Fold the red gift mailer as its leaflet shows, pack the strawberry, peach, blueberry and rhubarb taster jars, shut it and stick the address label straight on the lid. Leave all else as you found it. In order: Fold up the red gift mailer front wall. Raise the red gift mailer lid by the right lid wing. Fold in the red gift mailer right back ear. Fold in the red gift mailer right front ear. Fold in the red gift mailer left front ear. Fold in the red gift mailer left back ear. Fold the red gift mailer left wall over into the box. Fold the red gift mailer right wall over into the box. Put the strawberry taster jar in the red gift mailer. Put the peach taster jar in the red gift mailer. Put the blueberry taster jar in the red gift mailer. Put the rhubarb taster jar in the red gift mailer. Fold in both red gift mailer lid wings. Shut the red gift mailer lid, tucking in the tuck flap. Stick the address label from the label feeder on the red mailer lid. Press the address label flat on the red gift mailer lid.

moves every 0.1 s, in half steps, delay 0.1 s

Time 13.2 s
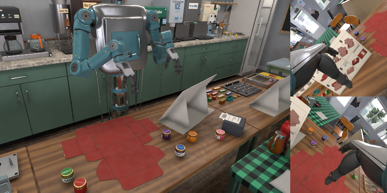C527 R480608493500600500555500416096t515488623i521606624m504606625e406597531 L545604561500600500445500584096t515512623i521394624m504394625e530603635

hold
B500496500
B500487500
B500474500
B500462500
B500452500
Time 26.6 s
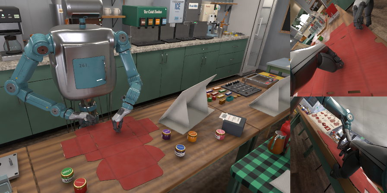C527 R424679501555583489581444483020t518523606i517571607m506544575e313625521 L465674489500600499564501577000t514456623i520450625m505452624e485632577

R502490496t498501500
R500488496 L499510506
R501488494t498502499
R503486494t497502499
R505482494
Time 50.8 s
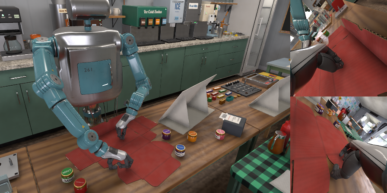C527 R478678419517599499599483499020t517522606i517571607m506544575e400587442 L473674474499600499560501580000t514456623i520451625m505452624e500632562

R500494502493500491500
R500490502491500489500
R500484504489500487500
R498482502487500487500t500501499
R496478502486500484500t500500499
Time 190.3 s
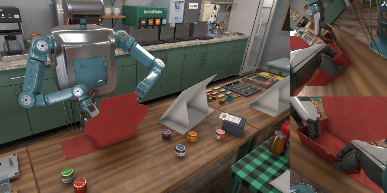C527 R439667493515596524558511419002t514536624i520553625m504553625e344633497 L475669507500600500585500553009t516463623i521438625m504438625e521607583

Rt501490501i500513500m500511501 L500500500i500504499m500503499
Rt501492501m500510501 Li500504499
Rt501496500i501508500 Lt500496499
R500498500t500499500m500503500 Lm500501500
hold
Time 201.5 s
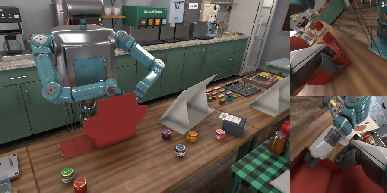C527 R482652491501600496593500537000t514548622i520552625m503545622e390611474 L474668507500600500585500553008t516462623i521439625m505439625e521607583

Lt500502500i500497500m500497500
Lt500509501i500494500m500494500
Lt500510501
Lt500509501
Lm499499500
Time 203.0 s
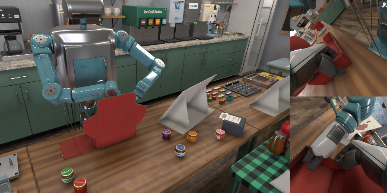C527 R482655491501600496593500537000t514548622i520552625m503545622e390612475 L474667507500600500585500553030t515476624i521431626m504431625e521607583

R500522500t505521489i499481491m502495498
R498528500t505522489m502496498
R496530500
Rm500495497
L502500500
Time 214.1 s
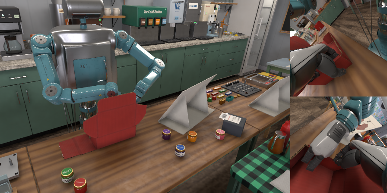C527 R483656491502600497593500537000t514548622i521551625m504546623e390613475 L474667507500600500585500553030t515476624i521431626m504431625e521607583

R500476500
hold
hold
hold
R469488487494496497500 L498504498t500498500i500502500m500502500
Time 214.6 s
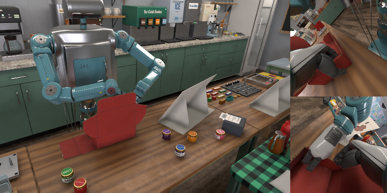C527 R483652491501600496593500537000t514548622i521552625m504546623e390611474 L474667507500600500585500553030t515476624i521431626m504431625e521607583

R436476473488494495500t504518491i498483492m501496498 L498508498t500493499i500505499m500503499
R417472465486494495500 L496508496t500497500i500503500m500502500
R415474469486494495500t504519490i498482491 L498508498t500496500i500505500m500505500
R415482471487494493500t503512494i498488494m500500499 Lt500497500
R414492473485494490500t501501500i499496498m500504501 Lt500496500i500505500m500505500
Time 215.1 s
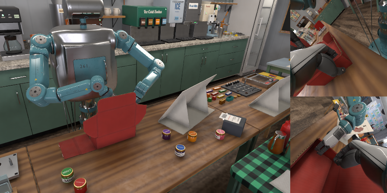C527 R466646484507599486591500541000t515548622i521552625m505546623e375611467 L474669507500600500585500553020t515471624i521436625m504435625e521607582

R412498473485494490500t501487502i500507500m500508501 Lt500496500i500505500m500505500
R412498473483494490500t500490503i499502500m500508503 Lt500496500i500505500m500505500
R412498473483492490500t500486503i499506500m500512503 Lt500496500i500505500m500505500
R412498473485492488500t499494501i500502500m500506501 Lt500496500i500506500m500505500
R412498473485494488500t500492500i500507500m500508500 Lt500498500i500501500m500505500
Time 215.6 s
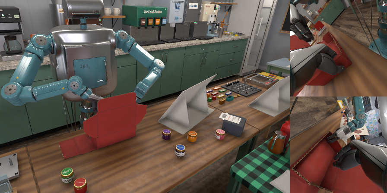C527 R443644477517594472588498547007t515536625i521558625m504557625e348609465 L474669507500600500585500553007t516465624i521443626m504442626e521607583

R412502475483494490500t500499500i500501500m500502500 Lt500494498i500505498m500502499
R413518485481496488500t500494500i500506500m500506500 Lt501482493i499511495m501505497
R416534499477498486500t500498500i500502500m500502500 Lt503472488i499518492m501508495
R419544508475500485500t500493500i500507500m500507500 Lt503472487i499518491m501509495
R421546510476500483500t500498500i500502500m500502500 Lt503472487i497519491m500510495
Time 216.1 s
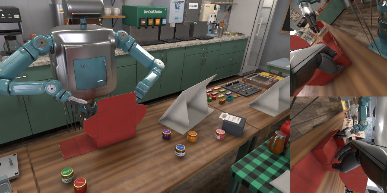C527 R421648473529585457586496550019t515530625i521564625m504564625e319600471 L474669507500600500585500553003t516463624i524445625m505444625e521607583

R425546510478500484500t500494500i500506500m500506500
R427544510479500486500t500498500i500503500m500503500 Li492514493
R431542503481500488500t500495500i500505500m500505500e451476549 L500498498502500502500
R436542495485500492500t500491500i500509500m500508500 L500496496506500503500
R437544489489498493500t500486500i500513500m500513500 L503490494510500505500t505471487i493515493
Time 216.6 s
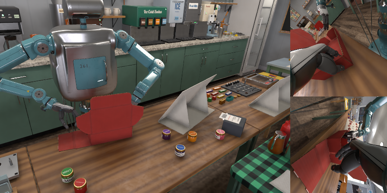C527 R403659474540572442586494551033t515523625i521571625m504571625e301592484 L474668507499600501585500553003t515464624i527448624m504444625e520607582

R431546483490498495500t500487500i500512500m500512500 L505486492513500507500
R424548478490498497500 L507482491515500510500
R424546472490500497500 L507478489517500512500i491516492
R436540475492500497500 L507476487519500514500
R465524486 L507474487521500514500
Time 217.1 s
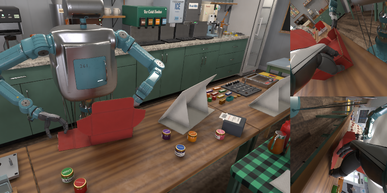C527 R385670468544565438584494553061t515509625i521585626m504584625e292594504 L475664505491599513585500553003t516464624i527448625m504444625e520606577

L509476487521500512500t506470486i493517491
L510480485519500510500
Ri500498500 L509482487519500510500
Ri501497500 L507482489515500510500t509471487i498518491m501513494
Ri501497500 L507486491511500507500
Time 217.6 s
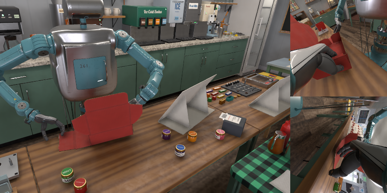C527 R382672468544564437584494553062t515509625i520586625m504585625e292596509 L476658502482594530585500552003t513463623i521446625m503443625e519604568

Ri501497500 L505492494508498505500t510472487i500517492
Ri501497500
hold
L500500500500500500500i495519490
hold
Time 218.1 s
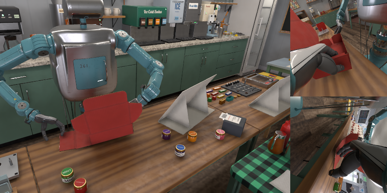C527 R382672468544564437584494553061t515509625i521584625m504585625e292596509 L477657501479592533585500553003t515463624i525447625m504443625e518604565

R498502502
R488502517
R476500536i501499500 L500500500
R469498547
R469498549
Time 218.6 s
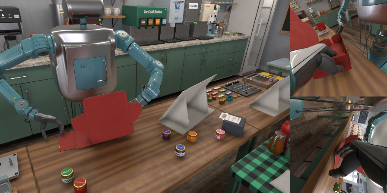C527 R379672472544564437584494553060t515509625i521583625m504585625e291595513 L477657501479592533585500552003t514463624i523446625m504443625e518604565

R478500534i501501500 L500500500502498500500
Ri500501500 Lt510471487i497519491
hold
Ri499501500
Li499518491m501510494
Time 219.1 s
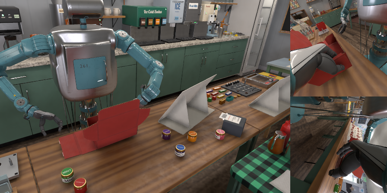C527 R376672478544564437584495553061t515509625i522584625m504585625e289593521 L477657501479592534585500553003t516463624i520445625m503445625e518604565

L500500500502500502500
L500502498508500505500
L500502498511500507500
L502502498515500508500t505471486i498520491m501508496
L502502496515500508500
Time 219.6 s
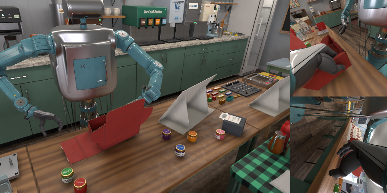C527 R376672478544564437584495553061t515509625i521584625m504585625e289593521 L477657501475589539585500553003t518463624i521445625m504446624e517604563

L502500496515500508500
L500500498514500505500i496521490
L500500500508500503500
hold
hold
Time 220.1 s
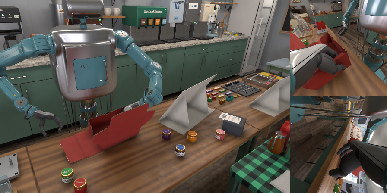C527 R376672478544564437584495553061t515509625i521584625m504585625e289593521 L477657501471583548585499553003t518464624i523445625m504446624e514604558

hold
R514502477500498500500
R529506453500494500500
R537506437500490500500
R535506437500490500500
R533504439500490500500 Lt503470486m501507497
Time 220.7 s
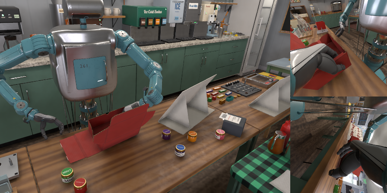C527 R381673470546564439582495557061t515509625i521584625m504585625e291595510 L477657501471583548585499553003t518464624i523445625m504446624e514604558

R533504439500492500500
R534504439500492500500
R538504444
R542504446500496500500
R539502450
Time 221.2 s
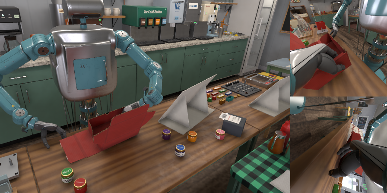C527 R390674454551564442578495562061t515509625i521584625m504585625e299599494 L477657501471583548585499553003t518464624i523445625m505446625e514604558

R525500468
hold
hold
hold
hold
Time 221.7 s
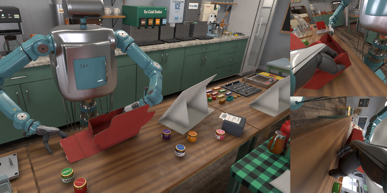C527 R395674448551564442577495563061t515509625i521584625m504585625e304602489 L477657501471583548585499553003t518464624i523445625m505446625e514604558

L498508504494500495500
L495514508489498493500
R500500500 L495516510487498491500
L495514510485496490500
L493514509485496488500
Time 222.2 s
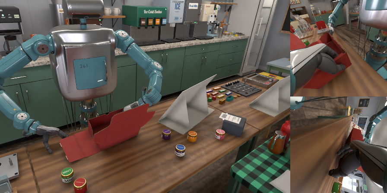C527 R395674448551564442577495563061t515509625i521584625m504585625e303602489 L476659502474587542584499554003t518464624i523445625m505446625e516605562

L495514510485496488500
L495514510485498490500
L495516510485498490500
L495518508485496490500
Rm499500500 L495516508485496490500t502471486m499507496
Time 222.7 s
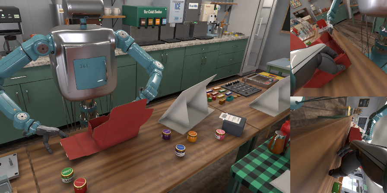C527 R395674447551564442577495563061t515509625i521584625m504585625e304602489 L475663504481594529582499557003t518464624i523446625m505446625e518606570

L495516508485498488500
L495516508485498488500
L495518508485496490500
L497516506485496490500
L498510504
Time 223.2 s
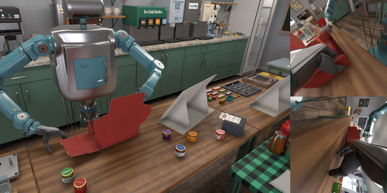C527 R395674447551564442577495563061t515509625i521584625m504585625e304602489 L474668505489598515580500560003t517464624i523446625m504446625e520607577

hold
hold
L500504500500500496500t501484494i498510496m501504498
Rm500501500 L498504498499498494500t500499500i500500501m500500501
L498506496497498494500t500501500i500499500m500499500
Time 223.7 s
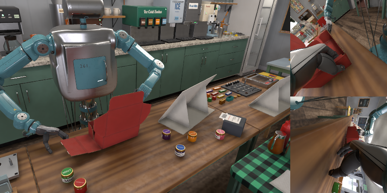C527 R395674448551564442577495563061t515509625i521584625m504585625e304602489 L474669505492599511580500561004t517466624i523446625m504446625e520607579

Rm501501500 L499506494497498494500t500499500
L499506494499498494500t500499499i500499499m500499499
L499504494499498494500
L499504494499498494500t499505499i500493500m500493500
Rm500499500 L498502496499498494500t499504500m500495501
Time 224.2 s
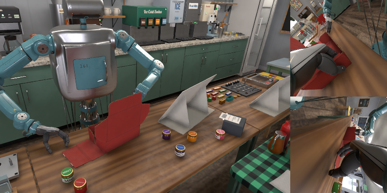C527 R395674447551564442577495563061t515509625i521584625m505585625e304602489 L474670504497600509578497562008t517467624i523444625m504444624e519608578

L499502494499498494500t498508500i499490500m500490501
L501502494497498494500t499503500i499495500m500495500
L500502496497498494500t499506500i499492500m500491500
L498504496499498494500t500502500i499497500m500497500
L498504496499498494500t500507500i499493500m500493500
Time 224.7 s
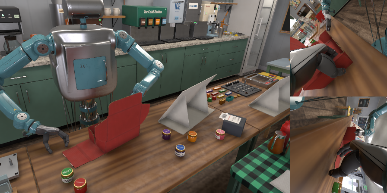C527 R395674447551564442577495563061t515509625i521584625m505584625e304602489 L474670503503600507577493564028t515475624i522432625m504432625e519608578

L498504496499498494500t500511500i500490500m500489500
L500508498t500515500i500485500m500484500
L500512500t500517500i500483500m500483500
L500516502t500518500i500483500m500483500
L500518502t500518500i500483500m500483500
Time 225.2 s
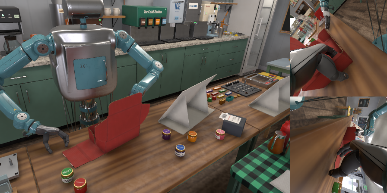C527 R395674447551564442577495563061t515509625i521584625m505584625e304602489 L474673502506600506576491565066t515494624i521412625m504413625e518609577

L500518500t500516499i500485499m500486500e500500498
L500522502i500488498m500485499
L500522502502500498500m500483500
Li500499500m500481500
L500518504m499479500
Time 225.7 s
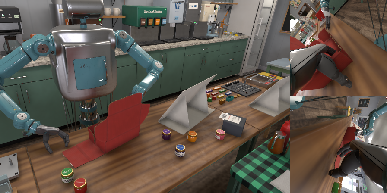C527 R395674448551564442577495563061t515509625i521584625m505584625e304602489 L474674502505600503576494565096t515512623i521395624m505407624e518609577

Lm499476499
Lm498475499
Lm499477498
Lm499480498
hold
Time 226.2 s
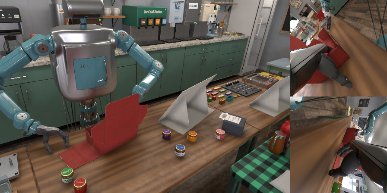C527 R395674448551564442577495563061t515509625i521584625m505584625e304602489 L474674501504600502576495565096t515512623i521394624m504387623e519609578

Lm499494500
hold
Lm500503502
Li500501500m500506503
Lm500509503
Lm500511504
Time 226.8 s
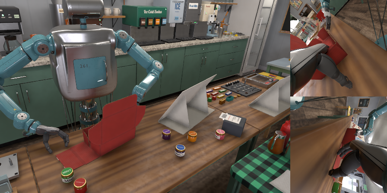C527 R395674448551564442577495563061t515509625i521584625m505584625e304602489 L474674501504600502576495565096t515513623i521395624m503378622e518609578

Lm501513504
Li500499500m501515504
Lm501518504
Lm501521504
Lm501523504
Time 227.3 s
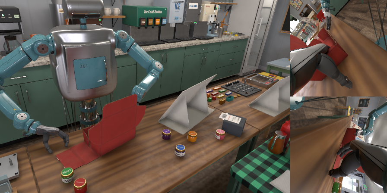C527 R395674447551564442578495563061t515509625i521584625m505584625e303602489 L473674501504600502576496565096t515512623i521394624m503382623e518609578

Lm501524503
Lm501524503
Lm501523503
Lm501520503
Lm501518503
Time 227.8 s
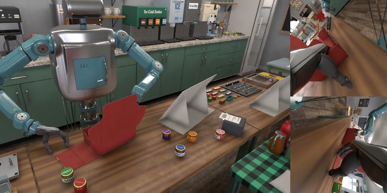C527 R395674447551564442577495563061t515509625i521584625m505584625e303602489 L473674501504600502576496565096t515512623i521394624m504395624e518609577

hold
Lm501513503
Lm501512503
Lm500511503
Lm500510502
hold
Lm500509502
Lm500508502
Lm500507502
Lm500506502
hold
Lm500505502
Lm500505502
Lm500504502
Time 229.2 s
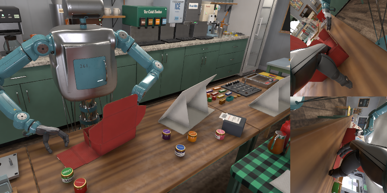C527 R395674448551564442577495563061t515509625i521584625m505584625e304602489 L473673501504600502576496565096t515512623i521394624m505397626e518609578

hold
Lm500503501
Lm499503501
Lm499503501
Lm499502502
hold
hold
Lm499502502
Lm499501501
hold
hold
Lm499501502
Lm500500502
hold
hold
Lm499500501
hold
Lm499499501
hold
hold
hold
Lm499499501
hold
Lm499498501
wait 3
R500502502
R488500519
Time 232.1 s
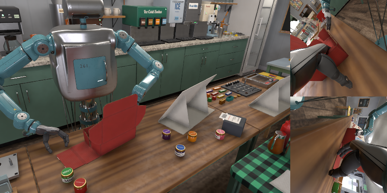C527 R395674448551564442577495563061t515509625i521584625m505584625e304602489 L474674501504600502576496565096t515512623i521394624m504394625e519609578

R474496537502502500500e473488529 L503520508
R465494547 L504520519m498498501
R465494547500502502500 L505518533
R465494545 L506518541
R465496547500502500500 L506516543m502504502
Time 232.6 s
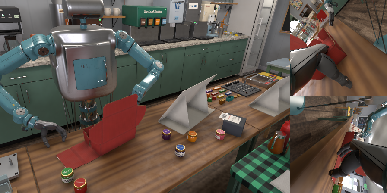C527 R388673458550564442578495562061t515509625i521584625m505584625e297598495 L474674504504600502576496565096t515512623i521394624m501388624e519609580

R467496549500504498500 L507516533m503506502
R469496545 Li500501500m503508502
R481498528 Lm504509502
Lm504510503
Lm504512503
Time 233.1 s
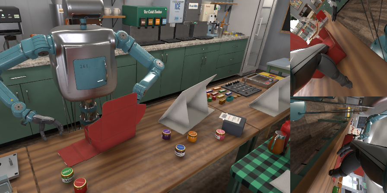C527 R381672468549564441579494561061t515509625i521584625m505584625e292594506 L475674508504600502575495566096t515513623i521394624m502387624e520608584

Lm504513503
Lm504514503
Lm504515503
R500500500 Lt500497501i500504501m503519502
L503496512506500497500m503520502
L503464514504498496500t500496501i500503501m502516502
L501434508498496502500t500492501i500508501m499504500
L496420504489492507500m498501499
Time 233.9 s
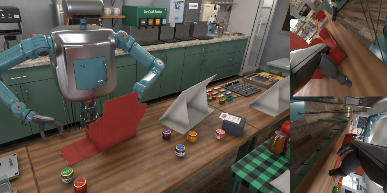C527 R381672468549564441579494561061t515509625i521584625m505584625e292594506 L475671510505600503575494566092t515510624i521398625m506406626e521607586

L491426507483490510500t500489500i500511500m498504499e516470538
L491440513479488512500t500489500i500505500
L492454517474488513500t500489500i500507500m500505500
L490466523470488517500t500495500i500505500m500506500
L489470525470488517500t500496500i500510500m500510500
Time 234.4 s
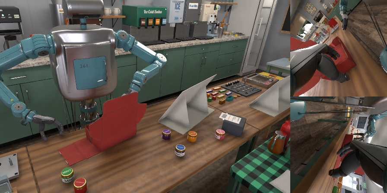C527 R381672468549564441579494561061t515509625i521584625m505584625e292594507 L473654511496599487568512572068t515494625i521410626m504410625e525600597

L491472525468488517500t500496500i500505500m500505500e490486573
L491472525468488517500t500491500i500505500m500505500
L489474525468488517500t500496500i500505500m500505500e481490568
L492480519476490514500t500497500i500505500
L495492510t500497500i500504500m500505500
